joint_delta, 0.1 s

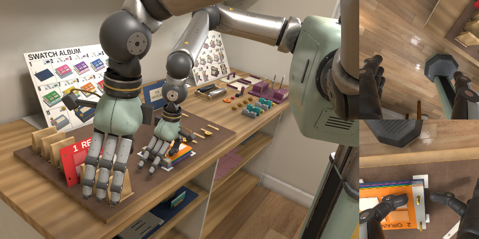R joints 96 9 -114 100 -66 2 117, 457 -8 45, -1 -1 -100, 46 89 -1, 35, tips 0 -27 129, 23 100 131, 0 26 131, -23 96 135. L joints -25 140 13 107 -54 36 -133, 494 404 269, 0 0 -100, 0 -100 0, 126, tips 0 76 145, 23 -74 147, 0 -74 147, -23 -74 147. Torso joints 733. Base. Camera 355 875 610, 8 -90 -43, -98 -16 14

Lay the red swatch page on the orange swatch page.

R500500500500500500500501t500500500i500502498m500500500r500504497 B500500500
